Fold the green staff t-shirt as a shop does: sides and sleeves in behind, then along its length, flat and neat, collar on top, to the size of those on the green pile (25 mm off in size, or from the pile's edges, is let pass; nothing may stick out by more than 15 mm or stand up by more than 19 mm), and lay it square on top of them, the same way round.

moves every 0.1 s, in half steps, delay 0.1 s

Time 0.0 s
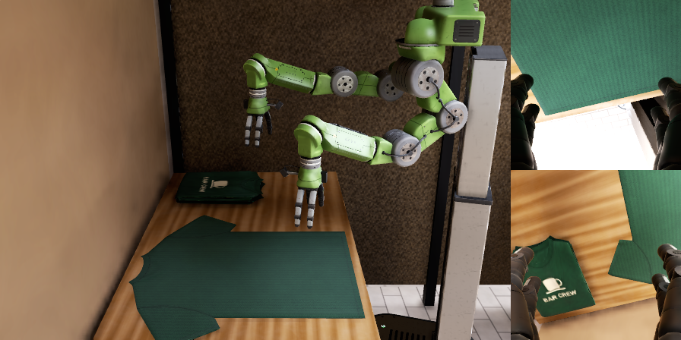C522 R502650705500600500467500406126t518426647i518574647m482574647r482426647e578604715 L539678605500600500533500594126t518574647i518426647m482426647r482574647e610636628

R504498502 L503498501
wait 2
R505498504 L502502503500504500500
R506498506 L503506505500510500500
R505498508 L505508504500512500500
R505498511500498500500 L505510504500514500500
R508500512 L505512504498516501500
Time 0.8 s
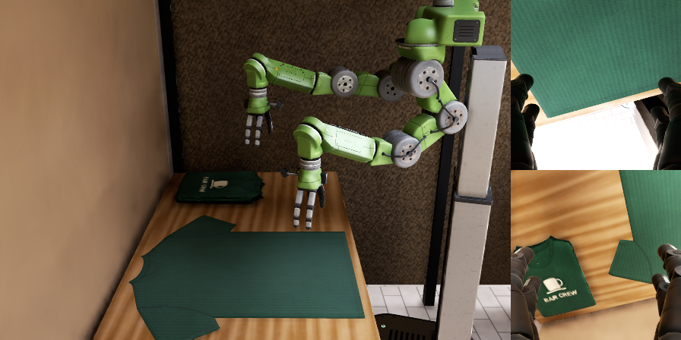C522 R503650705500600500467500406126t518426647i518574647m482574647r482426647e578604715 L539679606500600500538500592126t518574647i518426647m482426647r482574647e610637628

R508500512500498500500 L506512506498516501500
R507500515 L505512508500518500500
R507498515 L507514510502518499500
R507500515500498500500 L507514510501520502500
R507498515 L508516509501522502500
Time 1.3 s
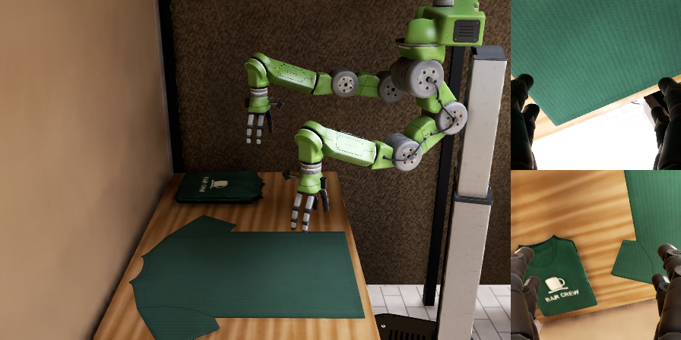C522 R504650708500600500468500405126t518426647i518574647m482574647r482426647e579605717 L540683607500600500552500586126t518574647i518426647m482426647r482574647e611640629

R508498516500498500500 L509516511500522500500
R508498516 L509516511500522500500
R509500518500498500500 L510518512500524500500
R509500518 L511518514500526500500
R509500518500498500500 L511516517500528500500
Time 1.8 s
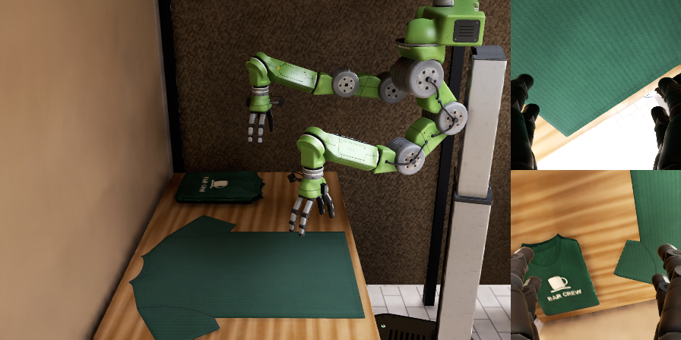C522 R505651713500600500470500405126t518426647i518574647m482574647r482426647e580606719 L542688610500600500570500571126t518574647i518426647m482426647r482574647e614644630

R508498519500496500500 L512516518500528500500
R509500521 L514516517500528500500
R509498521500498500500 L515516519500530500500
R510498522500498500500 L516514521500532500500
R511500521500498500500 L517512522500532500500
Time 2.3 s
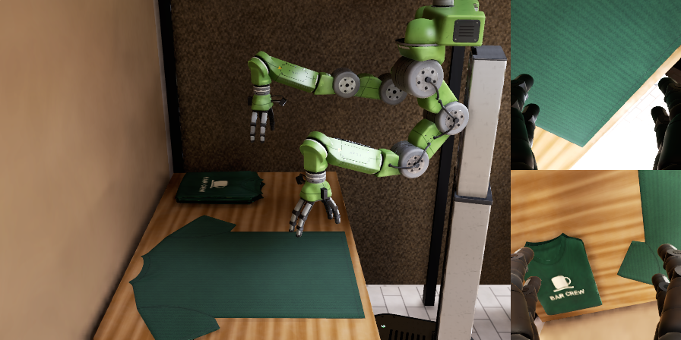C522 R506651718500600500473500404126t518426647i518574647m482574647r482426647e581606721 L545693614500600500587500549126t518574647i518426647m482426647r482574647e618647631

R510500522500496500500 L518512524501532502500
R510498522 L518510524501534502500
R511500524500498500500 L519508526500534500500
R511500524500498500500 L520506527500534500500
R508500523500496500500 L524506530500536500500
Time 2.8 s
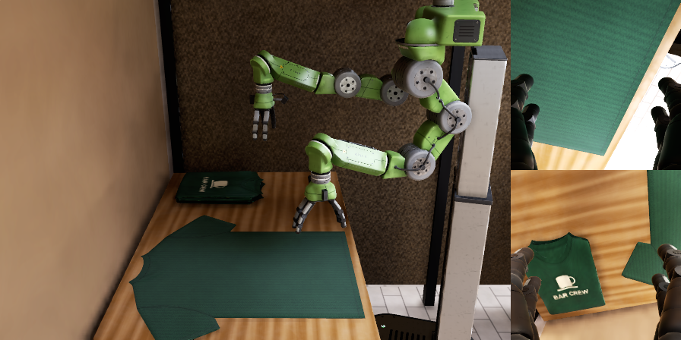C522 R508651724500600500475500403126t518426647i518574647m482574647r482426647e583607724 L549696621500600500598500519126t518574647i518426647m482426647r482574647e624650632

R503498501500500500500 L503498501500500500500
R502498492
hold
hold
hold
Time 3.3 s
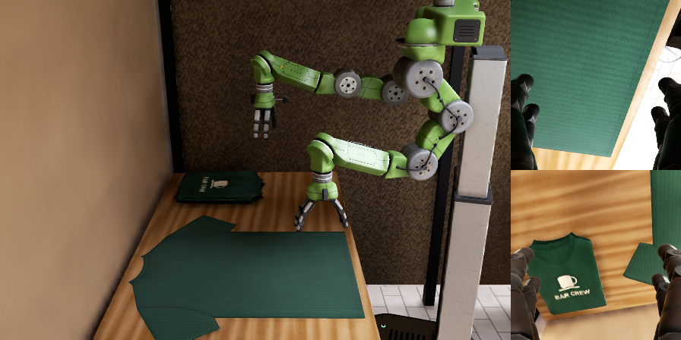C522 R509651725500600500476500403126t518426647i518574647m482574647r482426647e584607725 L550697622500600500599500513126t518574647i518426647m482426647r482574647e625650632

L501500502
R505498504 L493504507500504500500
R504498507 L482508512500508500500
R504500507 L474510515500508500500
R504500507500498500500 L471512519500510500500
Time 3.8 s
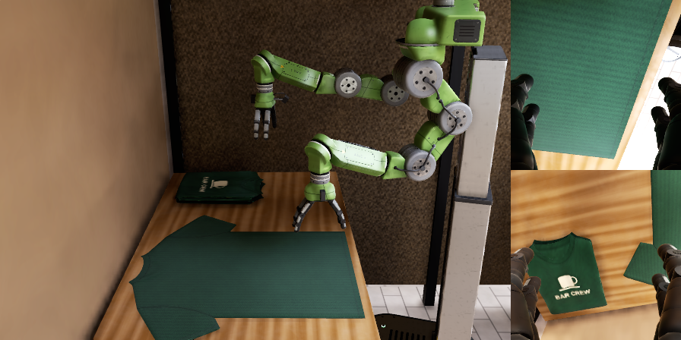C522 R509651726500600500476500403126t518426647i518574647m482574647r482426647e584607725 L548698623500600500600500510126t518574647i518426647m482426647r482574647e623650632

R505498508 L471514521501512502500
R507498510 L469514522499512503500
R508498512 L469514525498514501500
R506498513500498500500 L468516528500516500500
R506500513 L469516530501516502500
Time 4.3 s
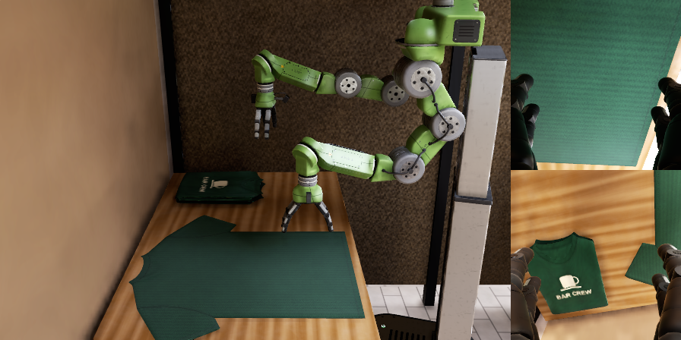C522 R509651728500600500477500403126t518426647i518574647m482574647r482426647e584608726 L539702629500600499600500498126t518574647i518426647m482426647r482574647e615652631

R506500513500498500500 L474514529501518502500
R507498515 L485510529501518502500
R507498515500498500500 L494508528501520502500
R508498516 L504506528500524500500
R508498516500498500500 L512504530500526500500
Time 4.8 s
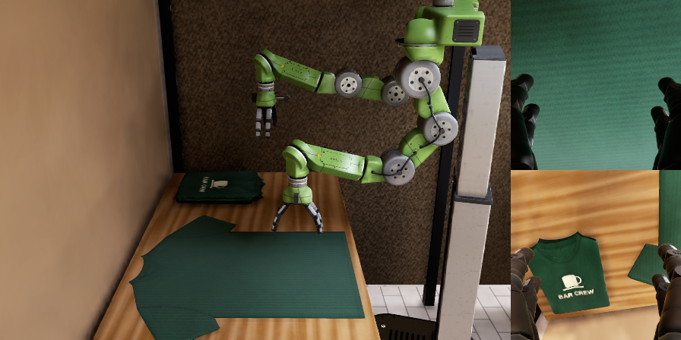C522 R510651731500600500478500402126t518426647i518574647m482574647r482426647e585608728 L532706637500600500598500481126t518574647i518426647m482426647r482574647e609653632

R508500516500498500500 L518504538501530502500
R508500516500498500500 L521504544501530502500
R509500518500498500500 L524504549500532500500
R509500518500498500500 L528504554500534500500
R508498519501496502500 L530504557500534500500e508508502
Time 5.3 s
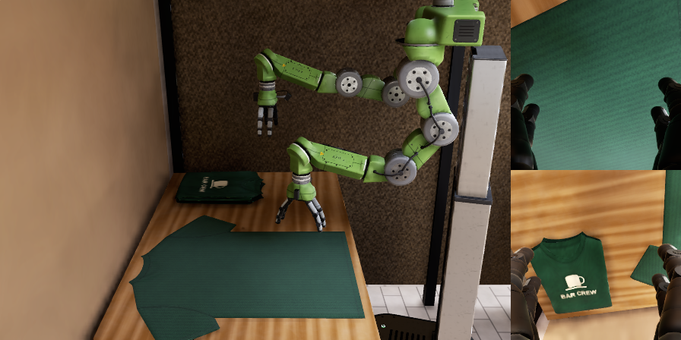C522 R512651736500600500480500402126t518426647i518574647m482574647r482426647e586608730 L537708648499600499589500454126t518574647i518426647m482426647r482574647e612654633

R508498519 L530502561502534499500e507508503
R509500518500498500500 L533500562502534499500
R508498519500498500500 L533500562502536499500
R508500519500498500500 L535502561502536499500
R508500519500496500500 L536502560500536500500
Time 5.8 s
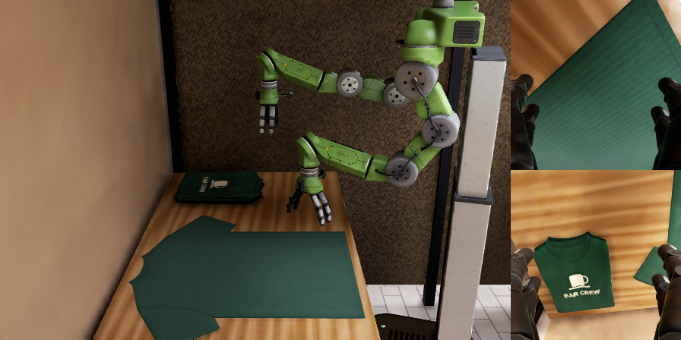C522 R513651741500600500483500401126t518426647i518574647m482574647r482426647e588609732 L545708664500600499569500428126t518574647i518426647m482426647r482574647e615655633

R509500518 L536500555500534500500
R510500520500498500500 L537498550502534499500
R509498521500498500500 L545498547502532499500
R508498519500498500500 L556498545502532499500
R508498519500496500500 L563498542502530499500
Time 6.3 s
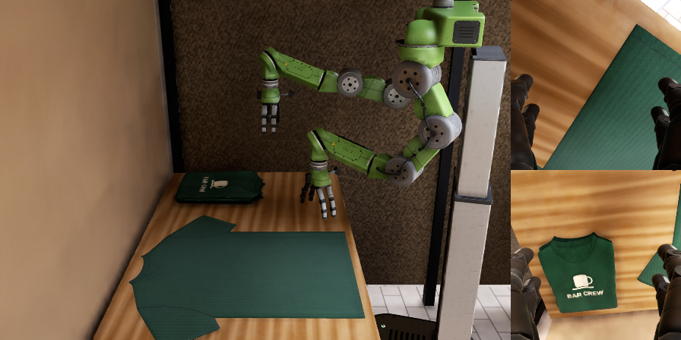C522 R515652746500600500485500401126t518426647i518574647m482574647r482426647e589609735 L555709679499600499542500409126t518574647i518426647m482426647r482574647e616655633

R508500519 L568498539502530499500
R508500519500498500500 L573498536502530499500
R509500518500498500500 L576500529499530498500
R508498516500498500500 L576498525499530498500
R506498517500498500500 L575498520502528499500
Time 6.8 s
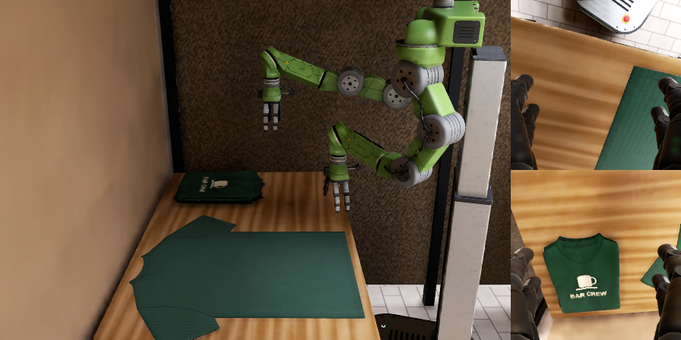C522 R516652752500600500488500401126t518426647i518574647m482574647r482426647e589609737 L574708690499600499513499401126t518574647i518426647m482426647r482574647e620655629

R506500517501498502500 L572496515502528499500
R508500516501496502500 L569496510501528497500
R508498516 L564496504501526497500
R507498515500498500500 L560498497502524499500
R507500515 L556496495500522500500
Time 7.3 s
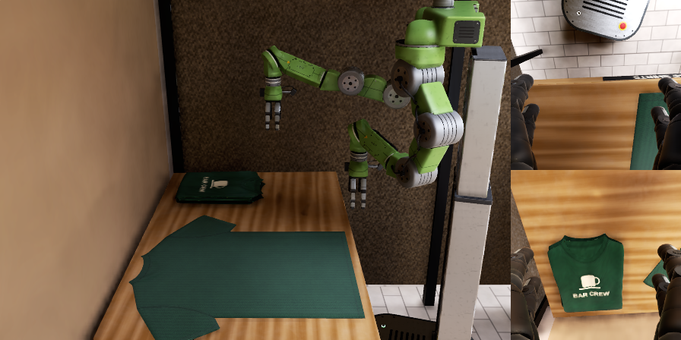C522 R517652757500600500491500400126t518426647i518574647m482574647r482426647e591609739 L593708694499600500486499401126t518574647i518426647m482426647r482574647e622654623

R507500515500498500500 L553496494499522498500
R506498513 L552494492501520497500
R506498513500498500500 L552494492501518497500
R506498513 L549492492499518498500
R506500513500498500500 L548492490500518500500
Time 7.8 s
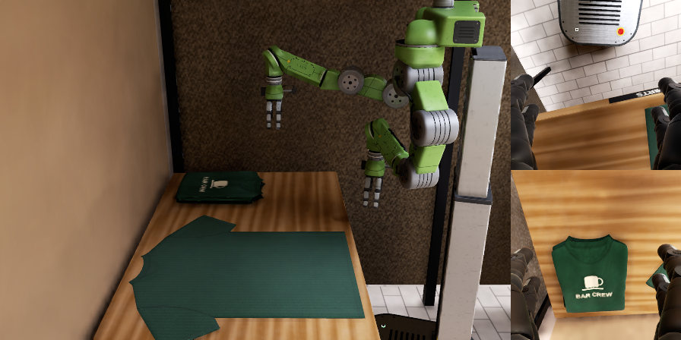C522 R519652761500600500492499400126t518426647i518574647m482574647r482426647e591609741 L607706692499600500467500406126t518574647i518426647m482426647r482574647e621652617

R505500511 L546492489500516500500
R504500509 L544492491499516498500
R505498508501498502500 L541494490499514498500
R505498508 L537494490501512497500
R505498508500498500500 L534492490501512497500
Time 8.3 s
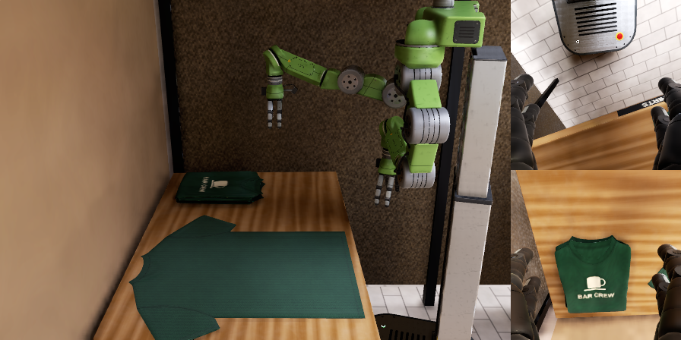C522 R519652764499600500494500400126t518426647i518574647m482574647r482426647e591609743 L619704690499600500453499412126t518574647i518426647m482426647r482574647e618651614

R505498508 L531494489500512500500
R504500507 L530496490500510500500
R503500505 L524496494499508498500
Re500492500 L514496496
L505498497
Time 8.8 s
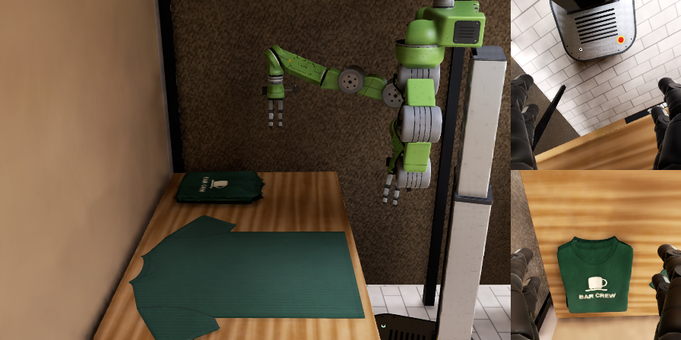C522 R520653766500600499495499400126t518426647i518574647m482574647r482426647e592609744 L627703687500600500444500417126t518574647i518426647m482426647r482574647e616650612

hold
hold
hold
hold
R503496498 L503500501
hold
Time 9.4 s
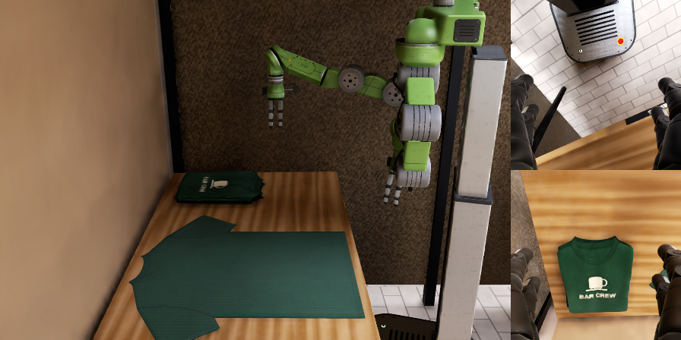C522 R520653766500600500495500400126t518426647i518574647m482574647r482426647e592608744 L628703687500600500444500417126t518574647i518426647m482426647r482574647e616649612

hold
hold
B502500503
B507500512
L502498499 B515501525
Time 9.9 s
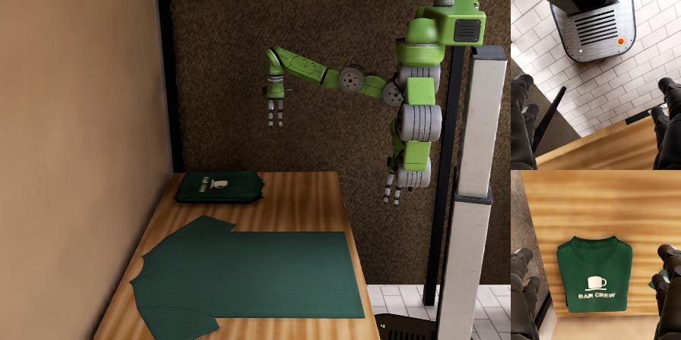C522 R519652765499600500495499400126t518426647i518574647m482574647r482426647e592608743 L627703687500600500444500417126t518574647i518426647m482426647r482574647e615649612

B523502538
B531503549
B537504558
B541505566
B543505571
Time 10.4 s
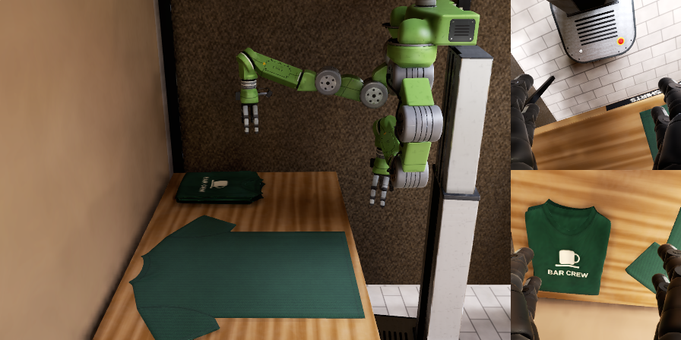C522 R489652743500600499513499401126t518426647i518574647m482574647r482426647e568608736 L610703686500600499460500408126t518574647i518426647m482426647r482574647e612649610

L502500496 B545505574
L505500497501500502500 B546506575
B544506573
B541505568
R506496498 B538504562
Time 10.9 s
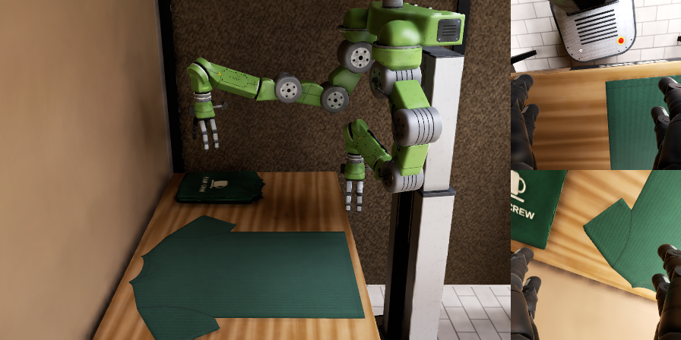C522 R451653698500600499540499408126t518426647i518574647m482574647r482426647e529608713 L583703676500600500487500401126t518574647i518426647m482426647r482574647e606649604

B533503553
B526502542
B518501530
B510501518
hold
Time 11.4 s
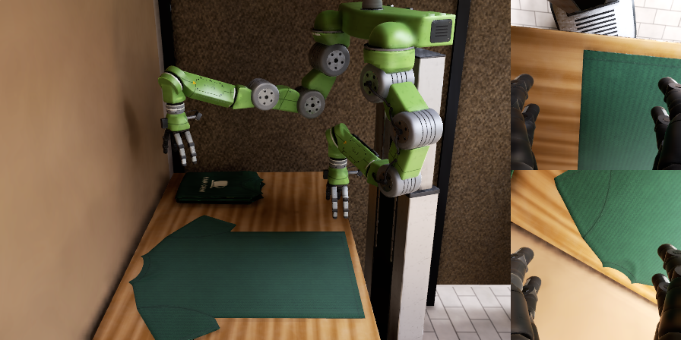C522 R435653668500600500554500416126t518426647i518574647m482574647r482426647e508608692 L569703667500600500503500400126t518574647i518426647m482426647r482574647e603649599

hold
hold
hold
hold
hold
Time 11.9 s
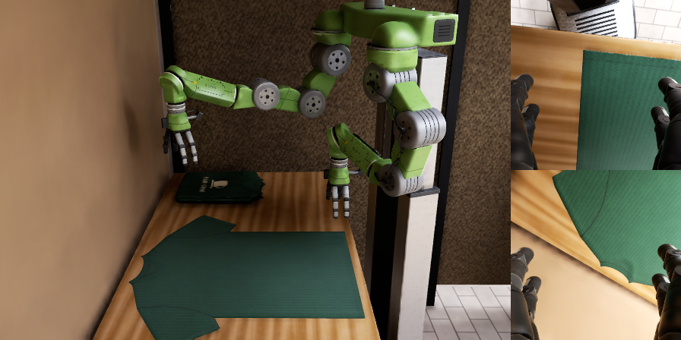C522 R436652667500600499555499416126t518426647i518574647m482574647r482426647e507608691 L569703667500600500504500400126t518574647i518426647m482426647r482574647e603649599

hold
hold
hold
R506502506500502500500t500504500i500496500m500496500r500504500 Lt500495500i500505500m500505500r500495500
R507508510500504500500t500510500i500490500m500490500r500510500 Lt500490500i500510500m500510500r500490500
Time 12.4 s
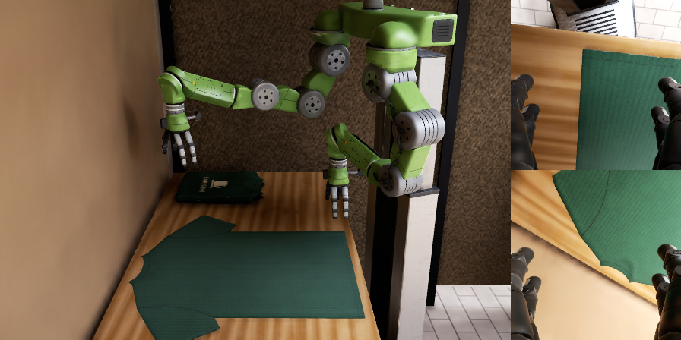C522 R435652666500600499555500416126t518426647i518574647m482574647r482426647e507608691 L569703667500600500504500400126t518574647i518426647m482426647r482574647e603649599

R506514513500506500500t500512500i500489500m500489500r500511500 Lt500488500i500512500m500512500r500488500
R505516516500506500500t500510500i500489500m500489500r500511500 Lt500490500i500511500m500511500r500489500
R506516517500508500500t500507500i500489500m500489500r500511500 L502500499500502500500t500493500i500511500m500511500r500489500
R508518519500508500500t500505500i500489500m500489500r500511500 Lt500495500i500511500m500511500r500489500
R510520520500508500500t500505500i500489500m500489500r500511500 Lt500495500i500511500m500511500r500489500
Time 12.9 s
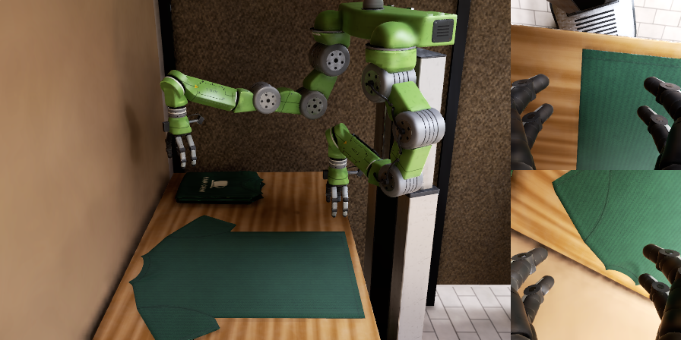C522 R436657670500600499549499413098t518442647i518556647m482556647r482444647e508611693 L569703667500600500503500400097t518558647i518444647m482444647r482556647e603649599

R511524521500510500500t500506500i500489500m500489500r500511500 Lt500494500i500511500m500511500r500489500
R511526524500512500500t500507500i500489500m500489500r500511500 L503500498500502500500t500493500i500511500m500511500r500489500
R511528524500512500500t500508500i500489500m500489500r500511500 Lt500492500i500512500m500512500r500488500
R511530524500512500500t500509500i500489500m500489500r500511500 L502500499500502500500t500491500i500512500m500512500r500488500
R512530526500512500500t500509500i500488500m500488500r500512500 L503498501t500491500i500511500m500511500r500489500
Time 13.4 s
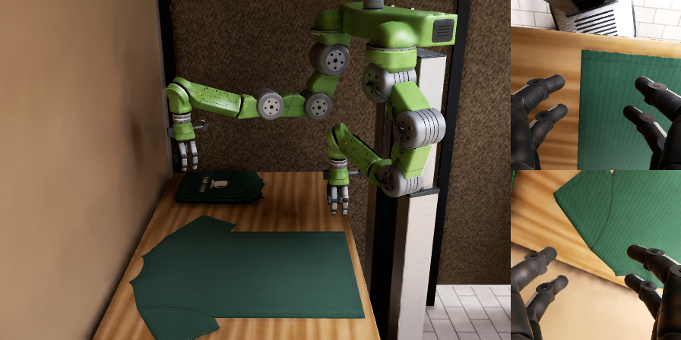C522 R439664676500600499540499408071t518453647i518539647m482539647r482461647e511618696 L569703666500600500502500400070t518547647i518461647m482461647r482539647e604649598

R512532526500514500500t500509500i500495500m500495500r500505500 L504498499t500491500i500505500m500505500r500495500
R512534526502514499500t500510500i500495500m500495500r500505500 L503500498500502500500t500490500i500504500m500504500r500496500
R512536526503514501500t500504499i500498499m500498499r500502499 Lt500499499i500503499m500503499r500497499
R510536527501514502500t500506498i500487497m500487497r500513497 L503500501500502500500t500494498i500513497m500513497r500487497
R512536526500514500500t500503500i500499500m500499500r500501500 Lt500497500i500501500m500501500r500499500
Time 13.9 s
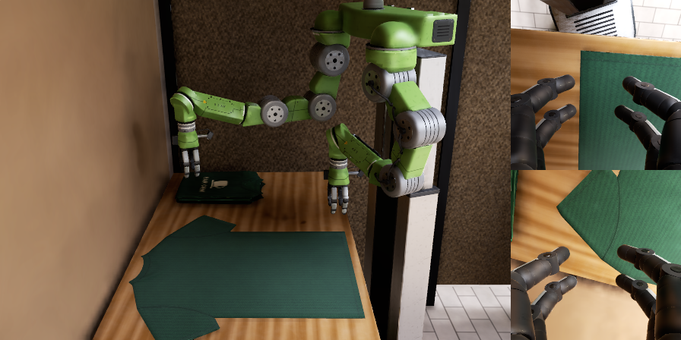C522 R441673683500600500529500404049t518465647i518531647m482531647r482469647e515625699 L569703666500600500501500400049t518535647i518470647m482470647r482530647e604649598

R512536526500514500500t500504501 L503500498500502500500t500496501
R513536523500512500500t500502500i500500501m500500501r500500501 Lt500496501
R513536523500512500500t500503500i500502500m500502500r500498500 L503500498500502500500
R511534521500514500500
R513534520500512500500
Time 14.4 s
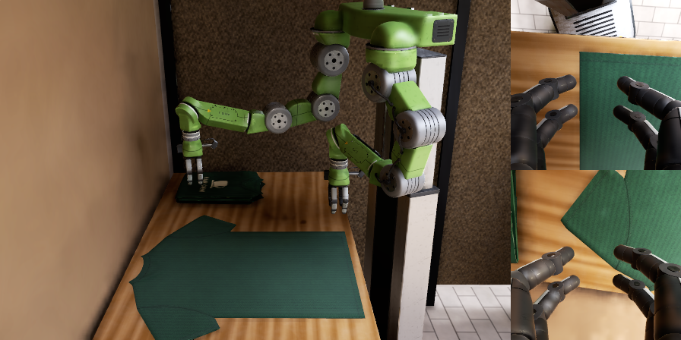C522 R444684690500600500516500401041t518470646i518528647m482528647r482472647e519632703 L569703666500600500499500400042t518529647i518471647m482471647r482529647e604649598

R512534518501510502500 L502498499501502502500
R513532516501512502500
R513530516500512500500 L503500501498502501500
R511528514500510500500 L503500501
R510526512500508500500
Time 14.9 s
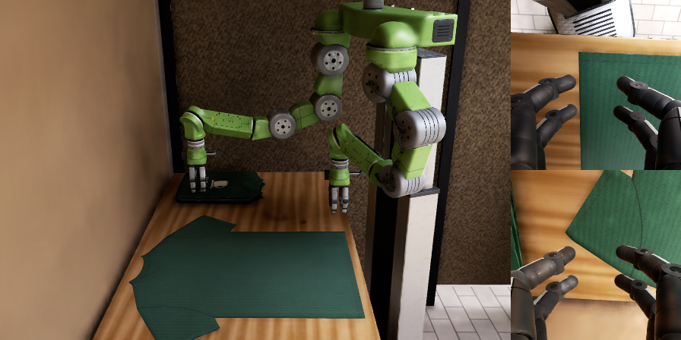C522 R447693695500600500504500400042t518471647i518529647m482529647r482471647e523638705 L570703665500600500497500400042t518529647i518471647m482471647r482529647e604649597

R510524512500508500500 L503498498
R509522511500508500500 L503498498500502500500
R510520508500506500500
R509514506500504500500
R506512506500504500500
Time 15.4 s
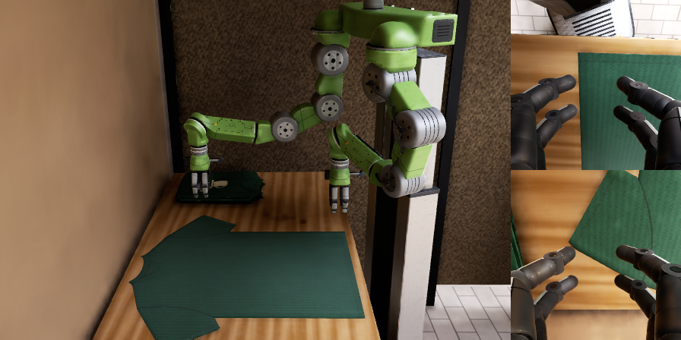C522 R449700698500600500498500400042t518471647i518529647m482529647r482471647e525642706 L570703665500600500496500400042t518529647i518471647m482471647r482529647e604649597

hold
hold
R502498499
hold
R503500501 L502502499
R503508501e503504501 L502510499e502510499
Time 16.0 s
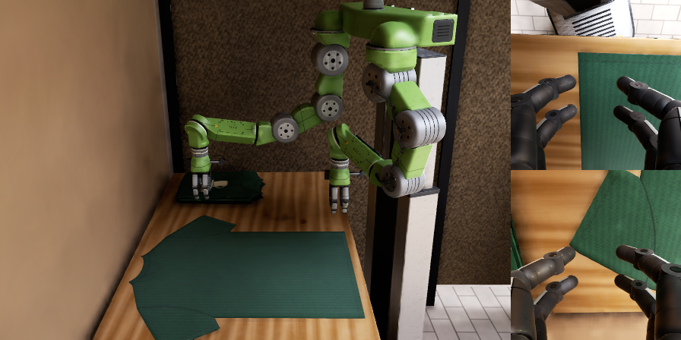C522 R449701698500600500496500400042t518471647i518529647m482529647r482471647e526642707 L570703665500600500496500400042t518529647i518471647m482471647r482529647e604649597

R503522501e503518501 L503522501e502524499
R502536499e502532499 L503536501e502534499
R502546499e502540499 L502546499e502540499
R500544500e502542499 L500546500e502542499
R503540501e503542501 L502542499e502542499
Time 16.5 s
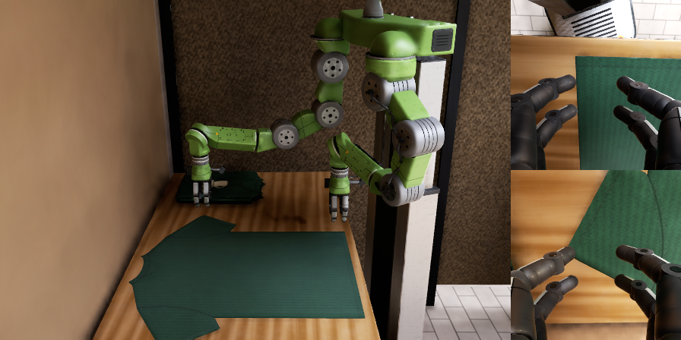C522 R449710698500600500496500400042t518471647i518529647m482529647r482471647e526649707 L570712665500600500496500400042t518529647i518471647m482471647r482529647e604656597

R503538501e503540501 L503540501e502540499
R503538501e500540500 L503538501e502538499
R500534500e500538500 L503536501e500538500
R500532500e500536500 L502534499e502538499
R502526499e502534499 L500526500e500536500
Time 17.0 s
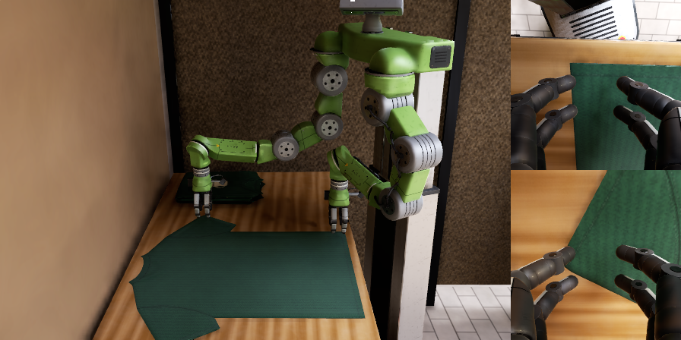C522 R449721698500600500496500400042t518471647i518529647m482529647r482471647e526660707 L570723665500600500496500400042t518529647i518471647m482471647r482529647e604667597

Re500522500 Le501520502
L503502501
R503498501
hold
hold
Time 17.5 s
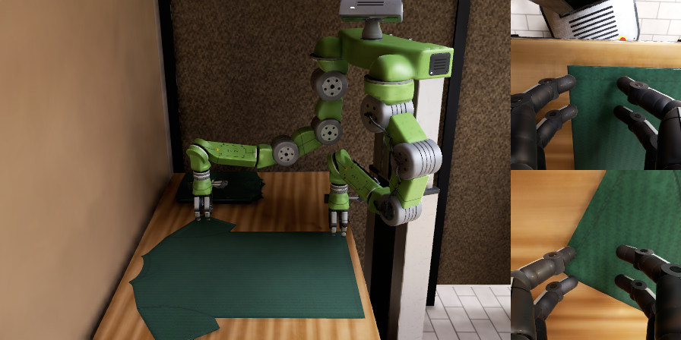C522 R449723698500600500496500400042t518471647i518529647m482529647r482471647e526664707 L570725665500600500496500400042t518529647i518471647m482471647r482529647e604671597

R500504500 L500502500
R498508501 L500504500
R499510503499502503500 L502506499502500499500
R499512503 L502508499
R499512503 L500508500
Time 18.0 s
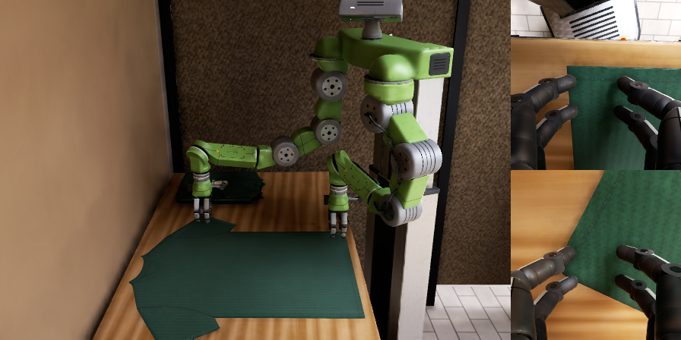C522 R449726698500600500496500400042t518471647i518529647m482529647r482471647e526665707 L570726665500600500496500400042t518529647i518471647m482471647r482529647e604671597

R498508501
R498504501 L503502501
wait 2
R503498501
hold
R503502501 L500502500
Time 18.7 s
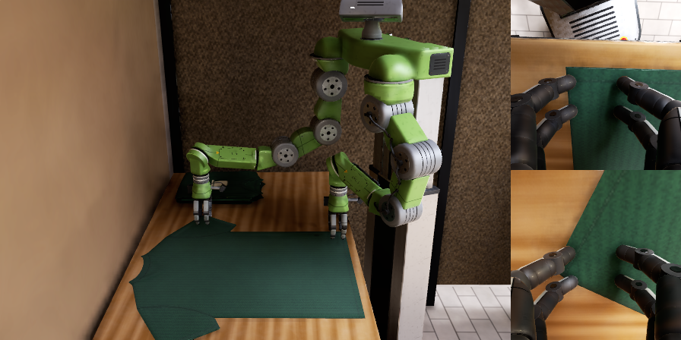C522 R448727699499600500496500400042t518471647i518529646m482529647r482471647e525666707 L570727665500600500496500400042t518529647i518471647m482471647r482529647e604672597

R502506499
R502508499 L502502499
R502506499 L503502501
R503506501 L503502501
R501508502 L500502500
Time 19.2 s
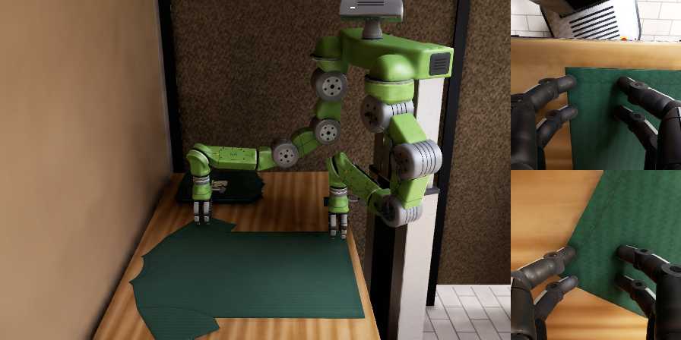C522 R448729699499600500495500400042t518471647i518529646m482529646r482471646e525666707 L570728665500600500496500400042t518529647i518471647m482471647r482529647e604672597

L500502500
Rt500499500 L500502500
L500502500
Ri500500501
hold
Rt500499501
hold
R503508501i500501501m500501501r500500501 L500502500
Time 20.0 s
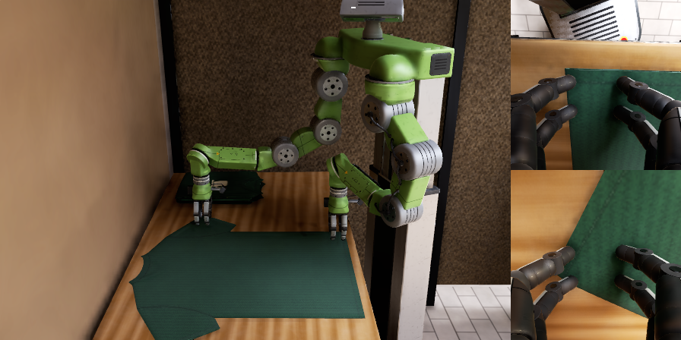C522 R448729699499600500495500400041t519471647i518529647m482529646r482471647e525666707 L570728665500600500496500400042t518529647i518471647m482471647r482529647e605672597

L500504500
Lt500501500r500501500
hold
Ri500501500 L500504500
Rt499499500
L500504500
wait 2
Ri500502500m500501500 Lr500501501
Rt500499500r500500499
Rt500504500i500496500m500495500r500505500 Lt500496500i500504500m500504500r500497501
R502510499 L501506497t500495500i500505500m500505500r500495500
R502510496t501505500m500495500r500505500 L501504494t500495500i500505500m500505500
R503510493t501505500i500496500m500495500r500505500 L501504494t500495500i500505500m500505500r500495500
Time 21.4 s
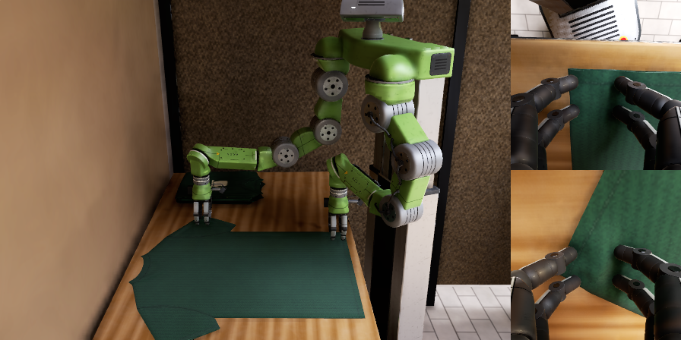C522 R448729698499600500496500400036t518474646i518526646m482526647r482475647e525666707 L570729665500600500496500400035t518526647i518474647m482474647r482527646e605672597

R503510493i500496500m500495500r500505500 L499504496t500495500i500505500m500505500r500495500
R504510495t500504500i500496500m500495500r500505500 L499504496t500495500i500505500m500505500
R504508495t500504500i500496500m500495500r500505500 L501504494t500495500i500505500m500505500r500496500
R504508495t500504500m500495500r500505500 L500506493t500495500i500505500m500505500r500496500
R504510495t500504500i500496500m500495500r500505500 L500506493t500495500i500505500m500505500r500496500
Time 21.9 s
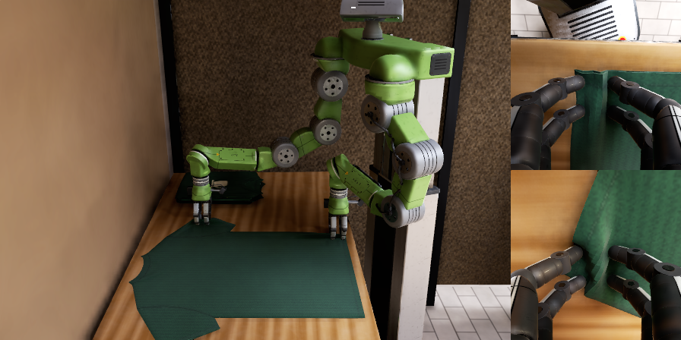C522 R448729697499600500496500400024t519480646i518520646m482519646r482481647e525666706 L569729663500600500496500400022t518519647i518481647m482481647r482520646e605672596

R504510495t500504501i500497501m500495500r500505500 L501504494t500495500i500505500m500505500r500496501
R504510495t500504501i500497501m500495500r500505500 L501504494t500496500i500505500m500505500r500497501
R504510495t500504500i500496500m500495500r500505500 L501506494t500495500i500505500m500505500r500496500
R504512495t500505500i500496500m500495500r500505500 L501506494t500495500i500505500m500505500r500496500
R504512495t500505500i500496500m500495500r500505500 L501506494t500495500i500506500m500505500r500496500
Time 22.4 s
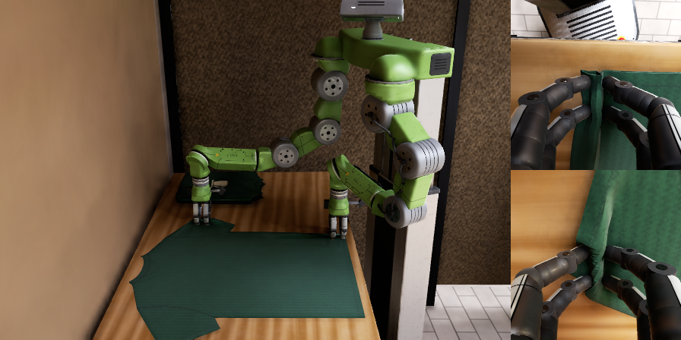C522 R448729695499600500496500400013t519486646i518515646m482513647r482488647e525666706 L569729662500600500496500400009t518512647i518487647m482488647r482514646e607672595

R504510495i500496500m500495500r500505500 L500506493t500495500i500506500m500506500r500496501
R504510495t500504500i500496500m500495500r500505500 L500506493t500495500i500506499m500507499r500495500
R504510495t500504501i500496501m500495500r500506500 L500508493t500494500i500507499m500507499r500495500
Rt500504500i500496500m500494499r500502499 L501508494t500494499i500503499m500508499r500494499
Rt500505500i500495500m500493499 Lt500499499r500494500
